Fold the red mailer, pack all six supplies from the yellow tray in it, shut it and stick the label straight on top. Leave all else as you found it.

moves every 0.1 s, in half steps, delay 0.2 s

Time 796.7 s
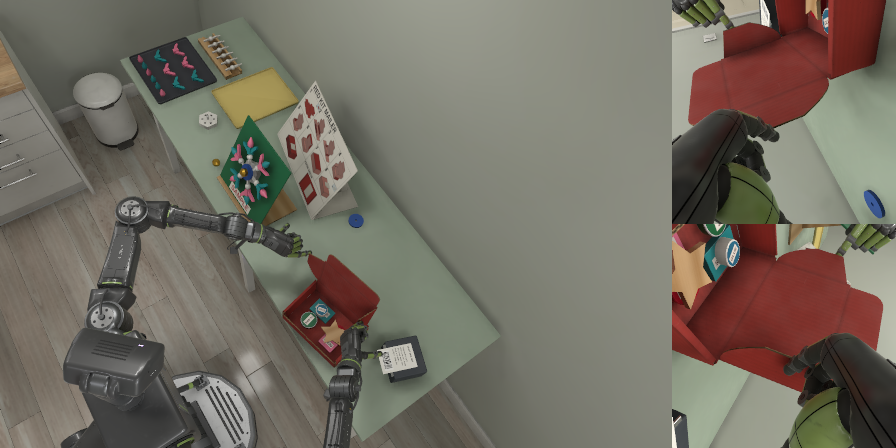C562 R557853342575550543448505586066t515488623i516594627m506543574r490540566l479539559e519813229 L502852420565550557436496577072t515512623i515394623m506457574r490460566l479461560e381820418

Li500503501
Ri500504499 Li500503501
Li500503501
Li500504501
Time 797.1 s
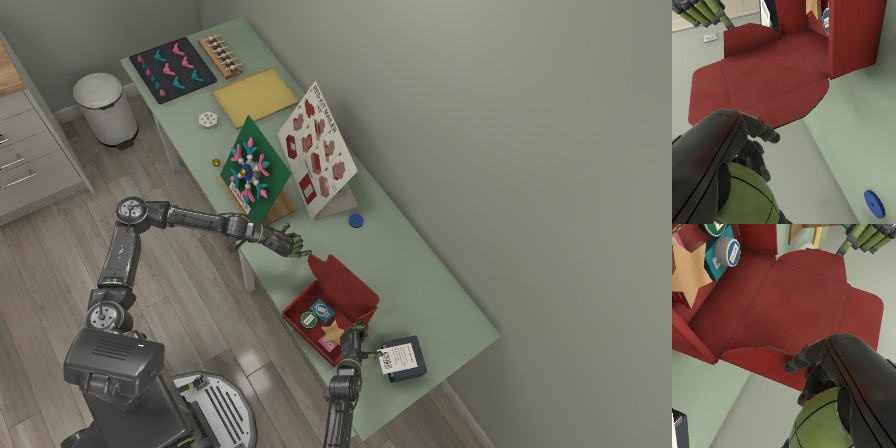C562 R557853342575550543448505586067t515488623i516596626m506543574r490540566l479539559e519813229 L502852420565550557436496577071t515512623i515396624m506457574r490460566l479461560e381820418

Ri500503499 Li500502501
Li500498500
Li500495499
Li500494498
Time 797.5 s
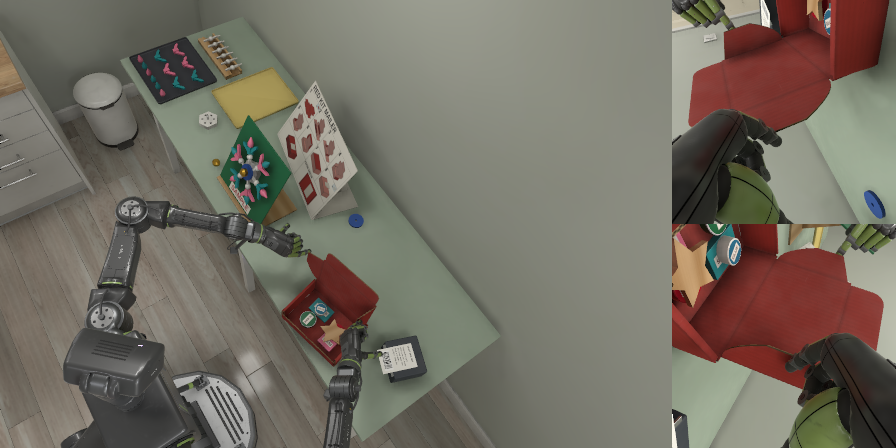C562 R557853342575550543448505586068t515488623i516598626m506543574r490540566l479539559e519813229 L502852420565550557436496577068t515512623i515401625m506457574r490460566l479461560e381820418

Ri500501500 Li500494498
R502498496 Li500495498
R507496490 Li500494498
R514498482i499500500
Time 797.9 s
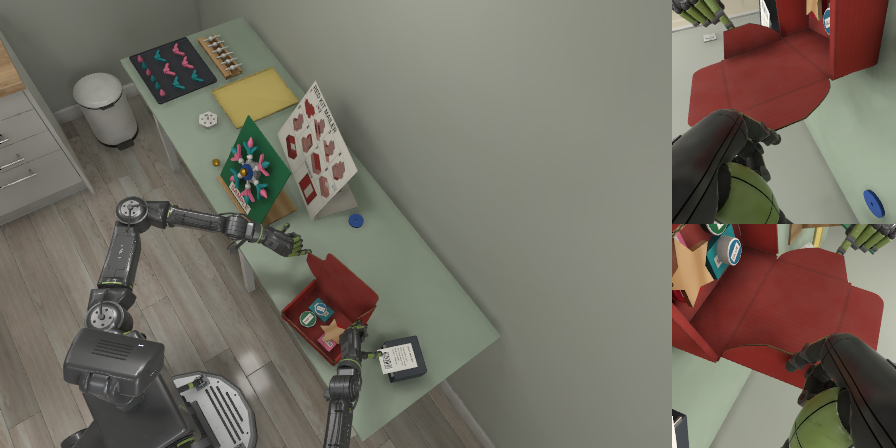C562 R557853342575550543448505586068t515488623i516598625m506543574r490540566l479539559e519813229 L502852420565550557436496576070t515512623i515397625m506457574r490460566l479461560e381820418

R521498478
R523500481 L498496497i499496498
R524498483 L496496498
R524496485 L492496503
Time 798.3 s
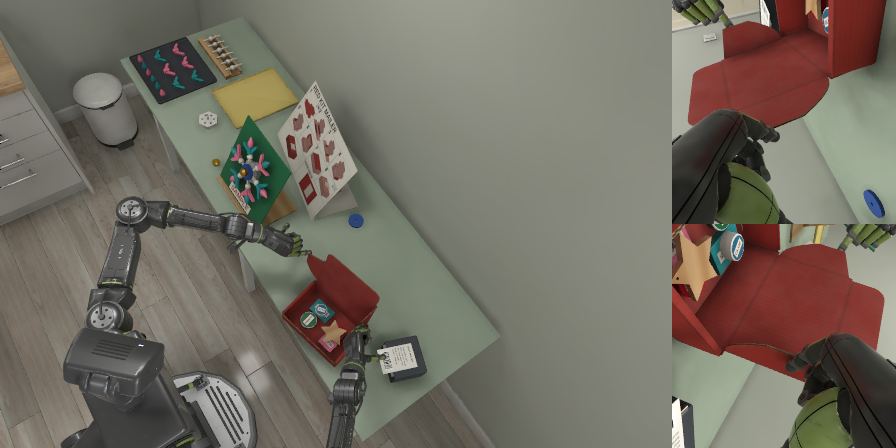C562 R560853339575550543448505585067t515488623i515597626m506543574r490540566l479539559e518812227 L502852420565550557436496576072t515512623i516394624m506457574r490460566l479461560e381820418

R524496485i501501500 L490498507i500499500
R521490481 L490500507i501500500
R519484474i500506498 L490500507
R513482476i500507498 L492498506
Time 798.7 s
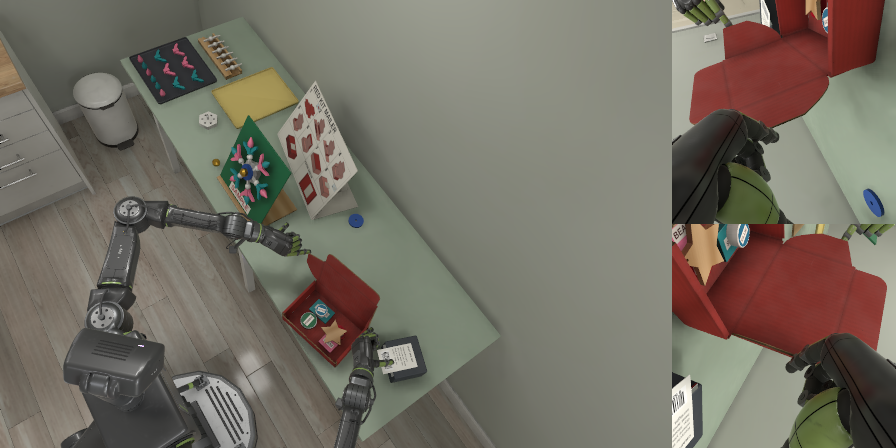C562 R566853336575550543448504585067t515488623i515598626m506543574r490540566l479539559e518812226 L501852421565550557436496577072t515512623i515394624m506457574r490460566l479461560e380820418

R508486480 L495498503
R504490488
Ri500501500 L498498501
hold
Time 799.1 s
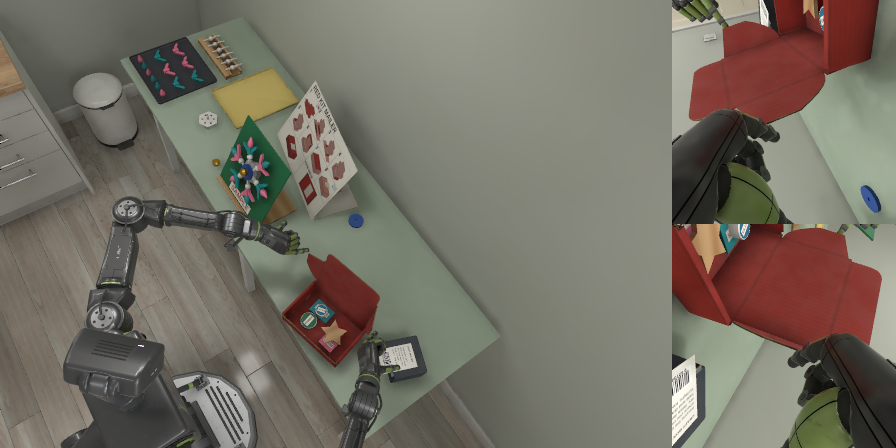C562 R569850332575550543448505585071t515488623i515605624m506543574r490540566l479539559e517813222 L499852422565550557436496577071t515512623i516394624m506457574r490460566l479461560e379820418

hold
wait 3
R497496500
hold
hold
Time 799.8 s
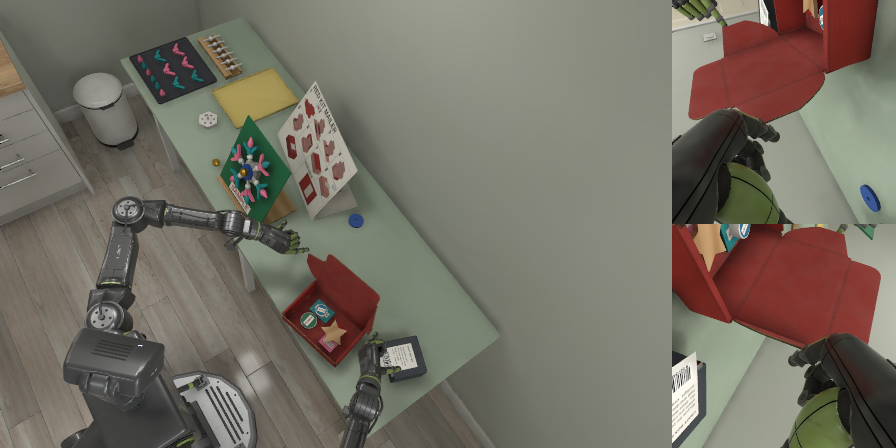C562 R569849331575550543448505586071t515488623i515606624m506543574r490540566l479539559e517813222 L499852422565550557436496577071t515512623i516394624m506457574r490460566l479461560e379820418

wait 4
Ri501500500m500500503
Ri504500500m499503519
Ri506500500m499522541
Ri507502499m500547545
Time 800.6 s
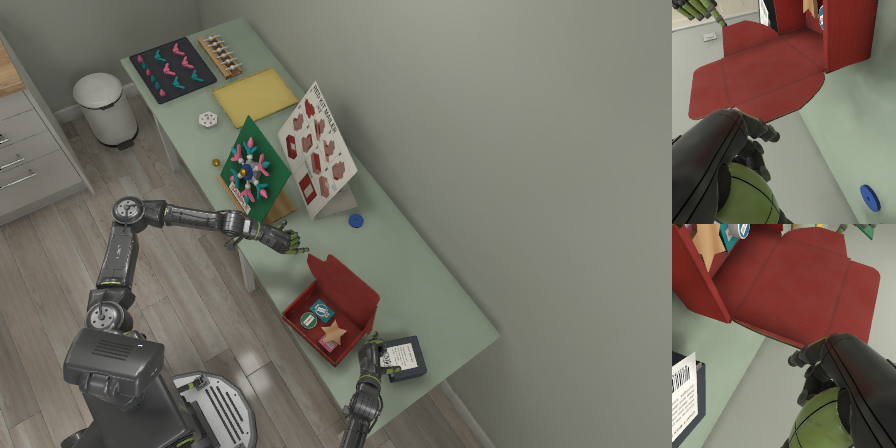C562 R569849331575550543448505585071t515488623i516605624m506543576r490540566l479539559e517813222 L499852422565550557436496577071t515512623i516394624m506457574r490460566l479461560e379820418

Rm501550529
Rm501541509
Rm501522500
hold
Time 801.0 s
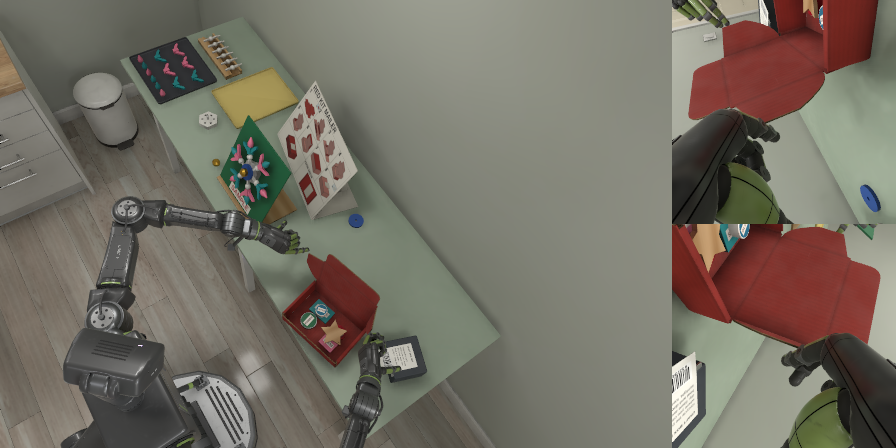C562 R569849331575550543448505586093t515488623i523602626m506591626r490540566l479539559e517813222 L499852422565550557436496577071t515512623i516394624m506457574r490460566l479461560e379820418

Rm500503500
hold
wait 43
R498486497503504505500t500501501i500502500m500499500e498488501
R499472496506510508500t500502501i500501500m500497500
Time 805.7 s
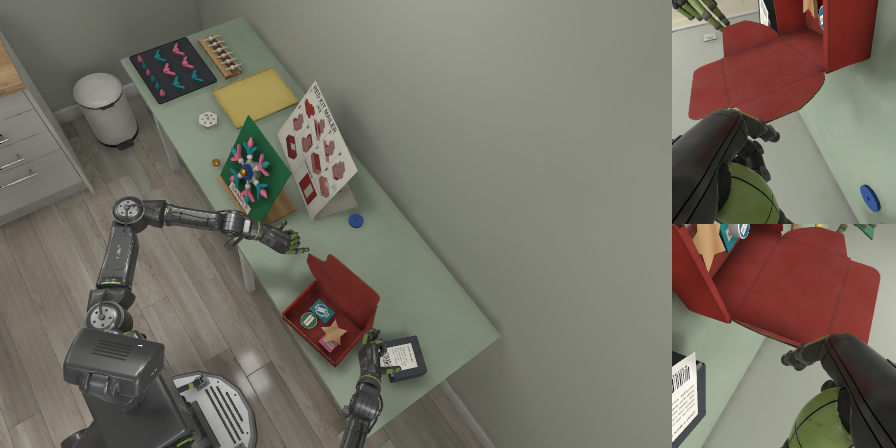C562 R569849331575550543448505586096t515488623i523602625m506606626r490540566l479539559e517813222 L499852422565550557436496577071t515512623i516394624m506457574r490460566l479461560e379820418

R497456492508514514500
R494446492509518520500t500504501i500497500m500496500
R495444493509520523500t500508502i500497501m500499500
R494446499509520523500t500504501i500497500m500496500
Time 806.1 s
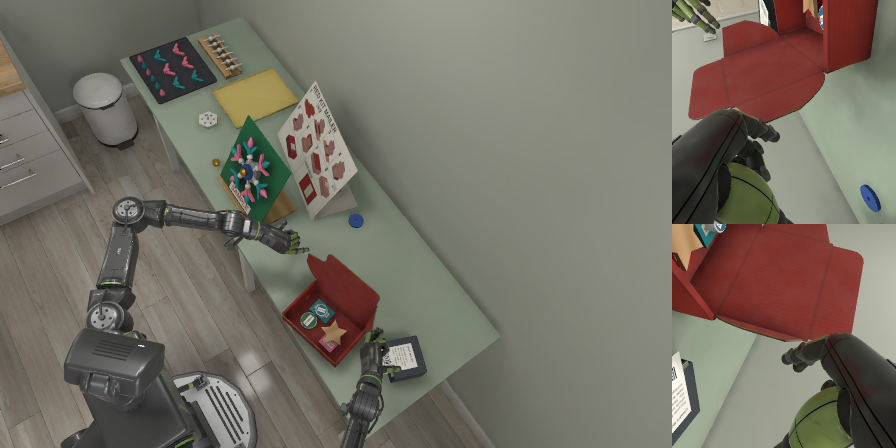C562 R569843330574555539455497589096t515490624i524603625m506604625r490540566l479539559e516809221 L499852422565550557436496577071t515512623i516394624m506457574r490460566l479461560e379820418

R492448506511520522500t500507501i500497500r500500499
R488452514509520520500t500515502i500492501m500492500r500500497l500500498e496464515
R482456523509520520500t500501500i501500500m500499500r501500500l500500501e497460524
R476460532511520522500t501509501i500495501m500493500r500500499l500500499
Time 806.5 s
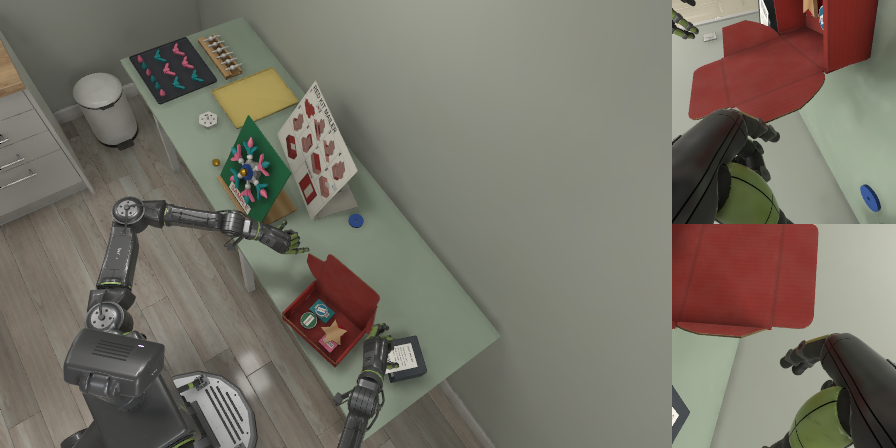C562 R568832330569564533471483594085t515498625i523598626m506599625r490540566l479539559e515804222 L499852422565550557436496577071t515512623i516394624m506457574r490460566l479461560e379820418

R472466540509520523500t500495498i500499499m500498500r500500502l500500501
R471468542509522523500i500499499m500495500
R470468544511522522500t500495498i500500499m500498500r500500501
R470468544511520522500t500501500i500497500m500496500
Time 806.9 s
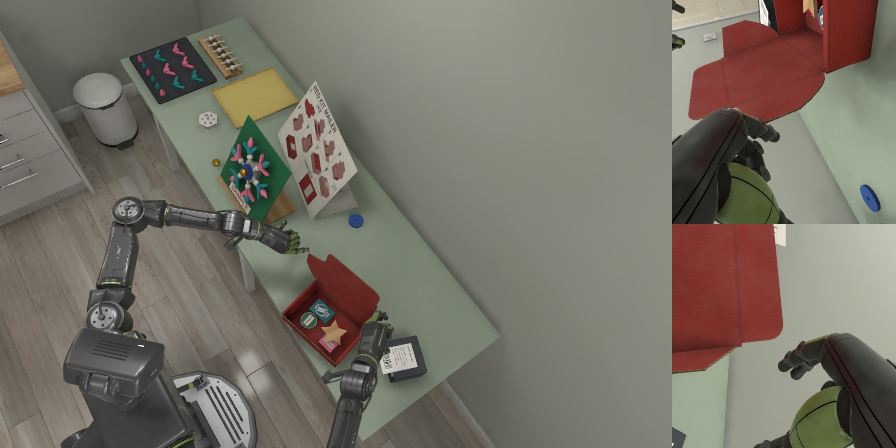C562 R563825338562573527489474596075t515503626i524593626m506594625r490540565l479539559e515796228 L499852422565550557436496577071t515512623i516394624m506457574r490460566l479461560e379820418

R472468544511520522500t500504500i500496500e495472548
R474468543511520522500t500508500m500496499r500500499e493470549
R471468545511520522500t500502500i500497500m500497500r499500500
R470470548509520520500t500503500i500496500m500496500r500500501
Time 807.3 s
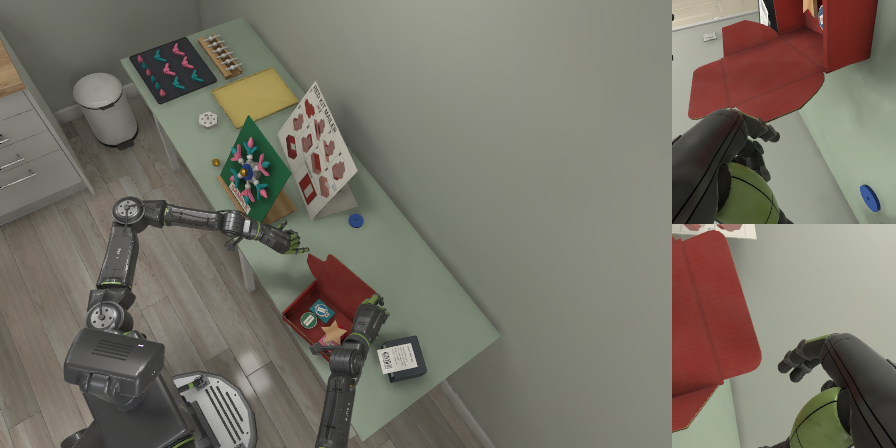C562 R557819348553581524509466594072t515503625i524591626m506590625r490540566l479539559e514790237 L499852423565550557436496577071t515512623i516394624m506457574r490460566l479461560e379820418

R470480548509520520500t500502500i500496500
R472488550511520522500t500507500m500497500r500500499
R473496551511520522500t501520499i499492500m500491499r500500497l500500498
R475500555509520520500t500503500i500496500m500496500r500500499l501500500e489490564
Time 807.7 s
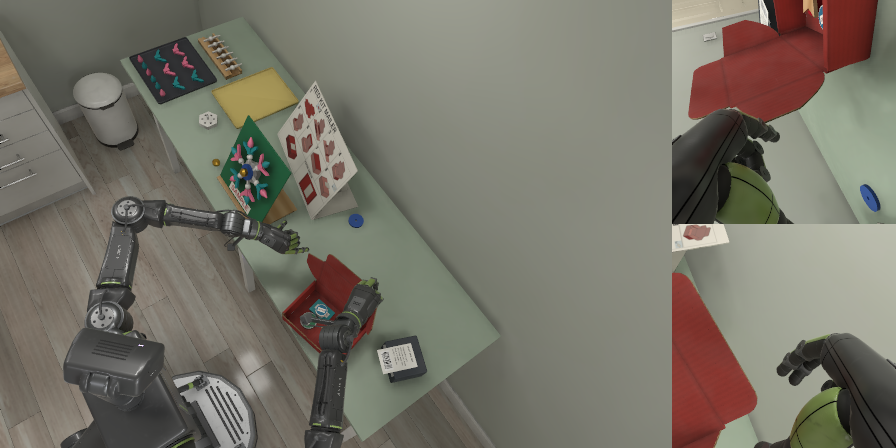C562 R550814358543587523529463588063t515507625i524586626m506585625r490540567l479539559e513785248 L499852423565550557436496576071t515512623i516394624m506457574r490460566l479461560e379820418

R476504556509520520500t500504500i500496500m500496500e486492566
R477504558509520520500t499495500m500500501r500500502l500500501e486500566
R478508555509518520500r500500501e486506564
R479510547510516517500t500499500e486506556
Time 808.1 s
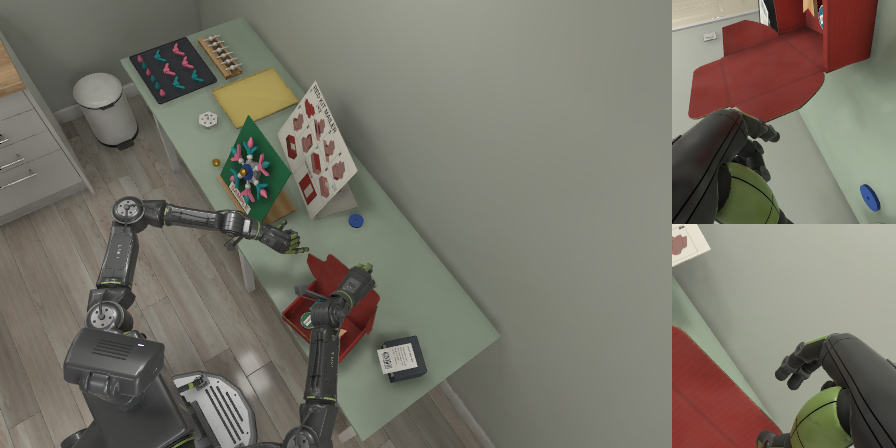C562 R545815371532592523548463580049t515516625i523581626m506579625r490540565l479539559e510783261 L499852423565550557436496576071t515512623i516394624m506457574r490460566l479461560e379820418

R484520533506514513500t500505499i500498499m500497499r500500499
R493528522506508508500t500503500i500496500m500497500r500501500
R498532511503504505500t500508499i500496500m500495499r500500499
R502534503t500501500i500497500m500498500r500500501
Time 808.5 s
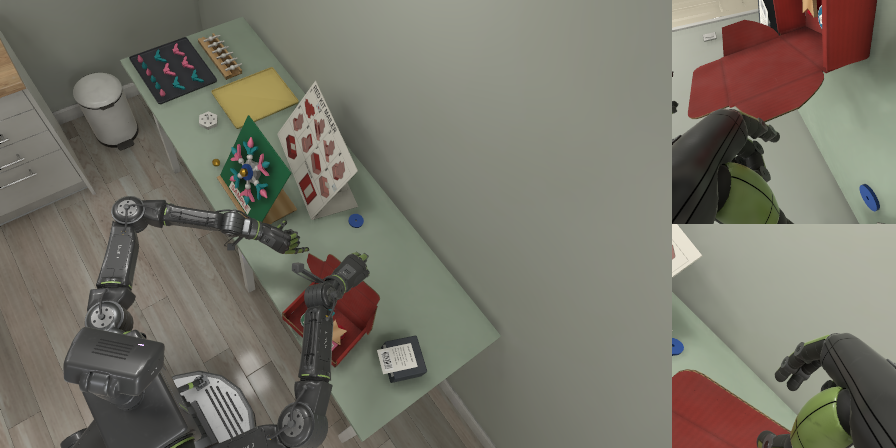C562 R541819381524594525561465572046t515517624i523579625m506578625r490540566l478539559e508784273 L499852423565550557436496577071t515512623i516394624m506457574r490460566l479461560e379820418

R500532500t500506499i500497499m500497499r500500499
R498528497t500498500i501500500m500501500r500500501
R497522495t500503500i500499500m500499500r500500499
R498514494t500497501r500500501
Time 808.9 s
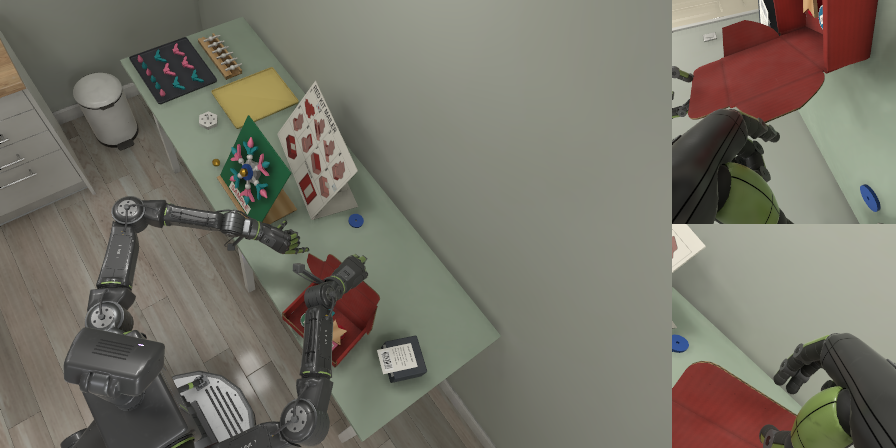C562 R541826383522594526562466571037t515522624i523575625m506574625r490540566l478539559e509788275 L499852423565550557436496577071t515512623i516394624m506457574r490460566l479461560e379820418

R498506494
hold
hold
hold
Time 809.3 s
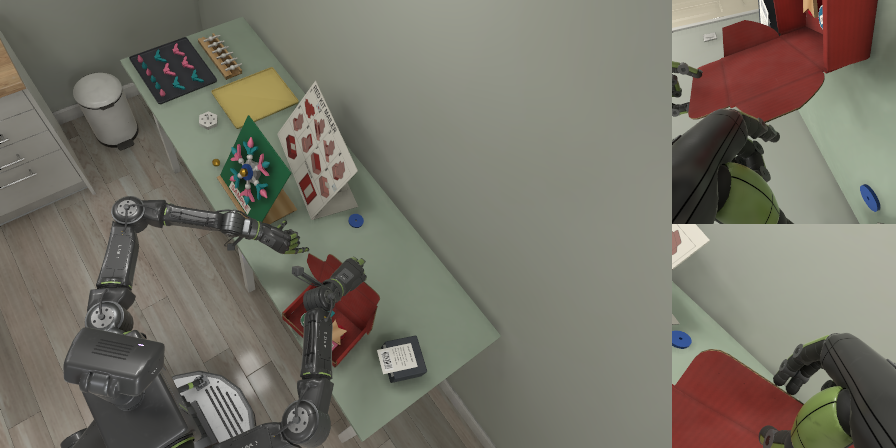C562 R541829382523594526562466571039t515520625i523574625m506574625r490540566l478539559e510789275 L499852423565550557436496577071t515512623i516394624m506457574r490460566l479461560e379820418

hold
hold
hold
R501498494
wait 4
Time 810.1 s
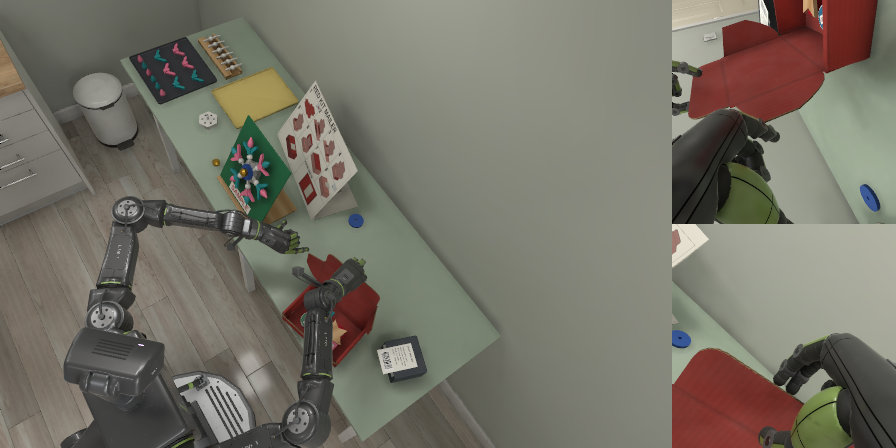C562 R541829382523594526562466571039t515520625i523574625m506574625r490540566l478539559e510789274 L499852423565550557436496577071t515512623i516394624m506457574r490460566l479461560e379820418

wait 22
Rt500506500i500496501m500496501
hold
Rt500506500i500495500m500495500
Rt500505500i500493500m500494500
Rt500505500i500494500m500494500
Rt500505500i500494500m501495500
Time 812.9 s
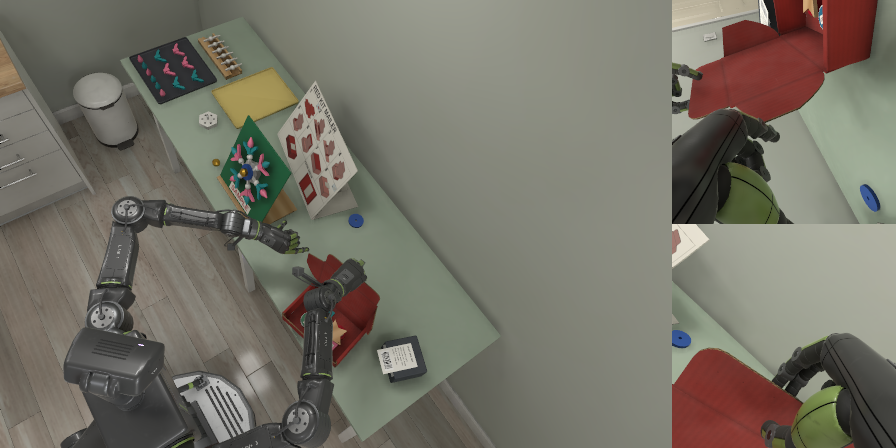C562 R541829382523594526562466571028t515526625i523569626m506569625r490540566l478539559e510789274 L499852423565550557436496577071t515512623i516394624m506457574r490460566l479461560e379820418

Rt500505500i500493500m501494500
Rt500505500i500494500m500494500
Rt500505500i500493500m500494500
Rt500505500i500493500m500494500
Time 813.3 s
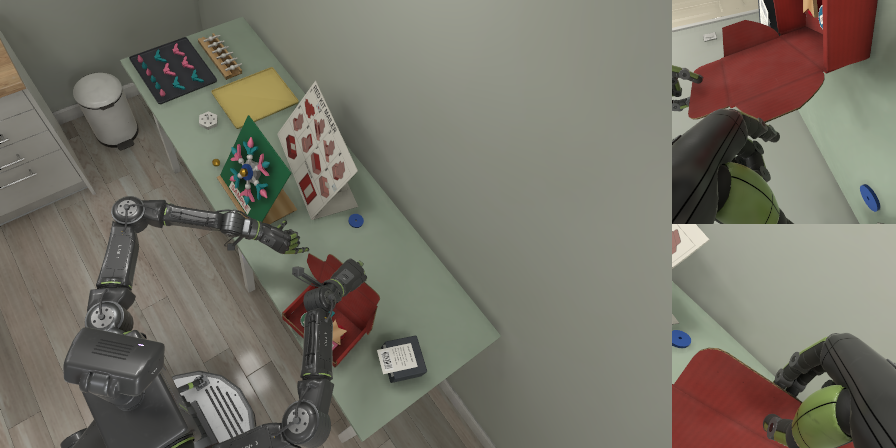C562 R541829382523594526562466571014t515532625i523561626m507561626r490540566l478539559e510789274 L499852423565550557436496577071t515512623i516394624m506457574r490460566l479461560e379820418

Rt500505500i500493500m500494500
Rt500505499i500494499m500494499
Rt500505498i499495498m500497498
Rt502520492i497488495m499492495r500500498l500500498
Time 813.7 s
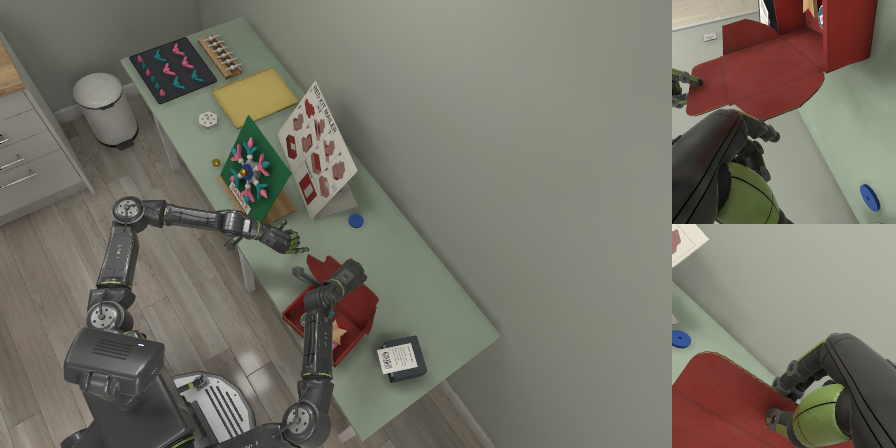C562 R541829382523594526562466571002t515537625i524555627m507554626r490540566l478539559e510789274 L499852423565550557436496577071t515512623i516394624m506457574r490460566l479461560e379820418

Rt504533483i496484492m498486491r500500497l501500497
Rt505538479i495481491m498484490r500500497
Rr500500497l501501497
Rt504536480r500500497
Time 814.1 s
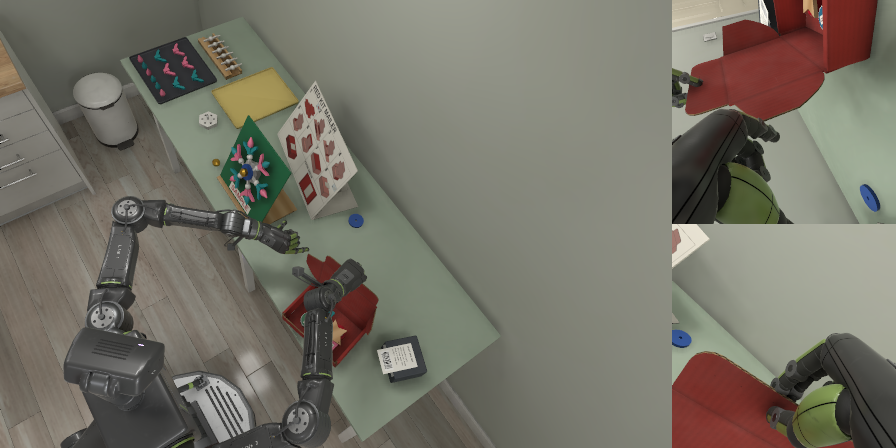C562 R541830382522594526562466571000t516539624i527551625m508552624r490540564l479539557e510789274 L499852423565550557436496577071t515512623i516394624m506457574r490460566l479461560e379820418

Rm497484490r500500497l500500498
Rr500500497l500500498
R499496496502500499500
R497496492505500494500r500501497l500501498
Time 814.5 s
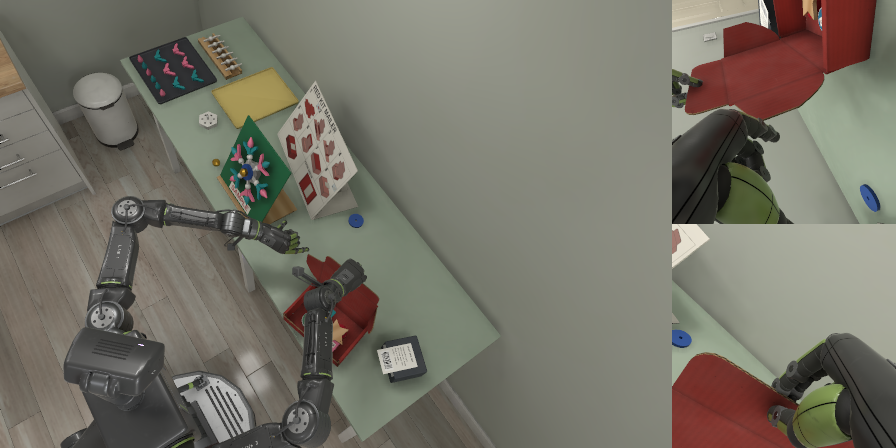C562 R541830382522594526562466571000t515540624i524552626m507552624r490540561l479540554e510789274 L499852423565550557436496577071t515512623i516394624m506457574r490460566l479461560e379820418

R492498489512500489500e503492483
R488502484518500484500
R486502480521500481500i494481490r499501499l500501499
R484504482522500479500 L499498496
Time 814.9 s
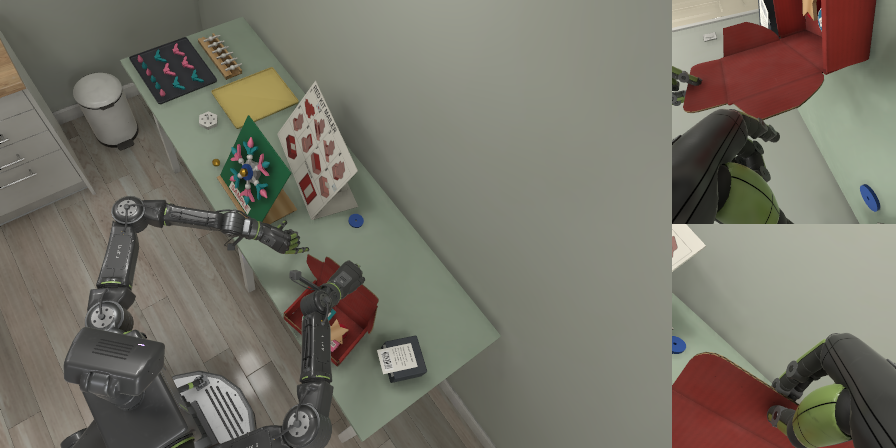C562 R540829381527591531560459568000t515540624i524552626m508552624r490541558l479541552e510788272 L499852423565550557436496577071t515512623i516394624m506457574r490460566l479461560e379820418

R486504483522500482500
R487506482520500483500t506536480r500501499
R487508482520498483500
R487510482518498484500e514532485
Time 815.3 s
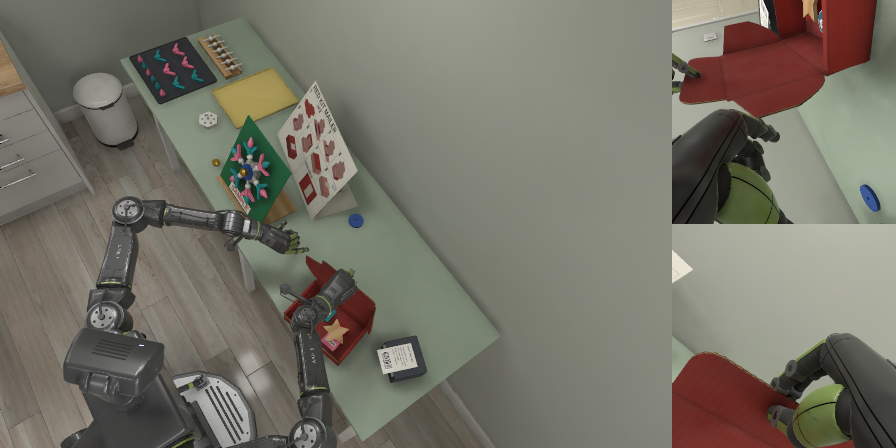C562 R537830378539580545553441560000t516540624i525552625m508552625r490542557l478542551e514792266 L499852422565550557436496577071t515512623i516394624m506457574r490460566l479461560e379820418

R488512484516500484500
R490516485514500485500
R492516489514500488500
R494516492510500490500
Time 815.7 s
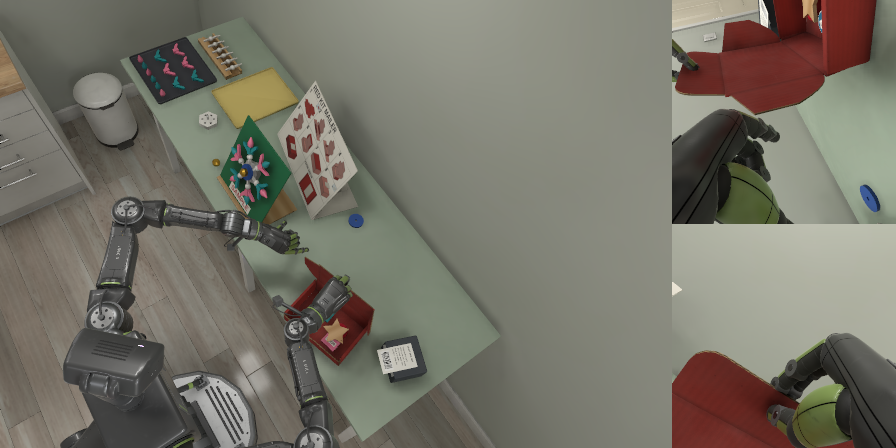C562 R535831375548569555545427552000t516540623i526552625m508553625r490542556l478542551e517798262 L499852422565550557436496577071t515512623i516394624m506457574r490460566l479461560e379820418

R497516495507500493500
R498514497
hold
hold
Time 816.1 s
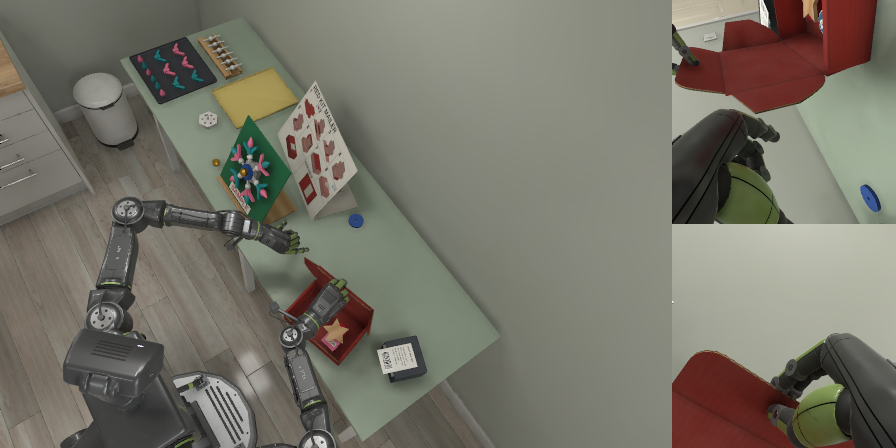C562 R534832373552561560541421546000t516541623i526552626m508553625r490542556l478542551e518803261 L499852422565550557436496577071t515512623i516394624m506457574r490460566l479461560e379820418

hold
hold
Rt506534481i492479490m497482490r500501499
hold
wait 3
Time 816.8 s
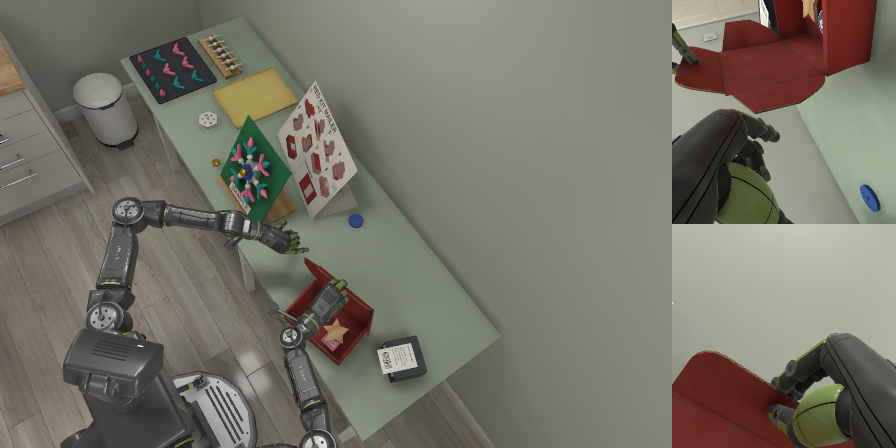C562 R534832373552561560541421546000t516541623i525552626m506553625r490543556l478542551e519804261 L499852422565550557436496577071t515512623i516394624m506457574r490460566l479461560e379820418

hold
hold
Ri493478489
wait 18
Rt507533482i495477488m499482489
hold
hold
hold
hold
hold
hold
hold
hold
hold
hold
hold
hold
hold
hold
R502514499502500499500
R500518497504500495500
R500526497507500493500
